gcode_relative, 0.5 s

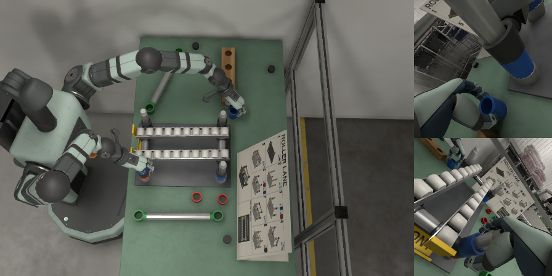R 371 -9 140, 0 -1 -100, 100 9 0, 53, tips 12 6 105, 20 71 105, 5 72 106, -9 34 51. L 637 354 44, 0 0 -100, -97 26 0, 34, tips 13 -15 104, 20 -61 106, 6 -61 105, -8 -34 54. Base. Camera 717 -422 1656, -9 36 -93, 96 28 2

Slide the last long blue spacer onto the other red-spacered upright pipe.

T1 G91 G1 X0.7 Y-0.1 Z14.5 A0.0 B0.0 C0.0 S53.8
T1 M100 (thumb) 0.1 1.2 0.0
T1 M100 (ring) 0.0 0.3 1.9
T2 G91 G1 X0.8 Y-0.9 Z13.9 A0.0 B0.0 C0.0 S18.7
T2 M100 (thumb) -0.8 2.8 0.7
T2 M100 (index) -0.6 1.2 -0.6
T2 M100 (middle) -0.9 0.6 -0.3
T2 M100 (ring) 0.0 -0.1 -1.3
